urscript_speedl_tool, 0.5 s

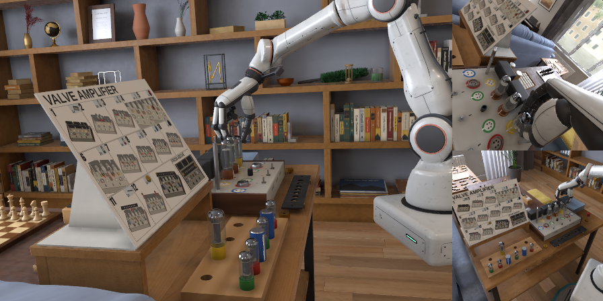R 15 244 1395, 0 100 0, -96 0 -28, 23, tips 21 42 176, 34 87 178, 9 86 178, -14 61 79, -31 60 72. Base. Camera 1178, -1 20 98, 100 6 0

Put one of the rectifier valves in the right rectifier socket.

speedl(in_tool([-0.003, -0.002, 0.016, 0.00, 0.00, 0.00]), a=5)
rq_move(239)
set_thumb([0.000, 0.000, 0.000])
set_index([0.000, 0.000, 0.000])
set_middle([0.000, 0.000, 0.000])
set_ring([0.000, 0.000, 0.000])
set_little([0.000, 0.000, 0.000])
set_base([0.000, 0.000, 0.000])
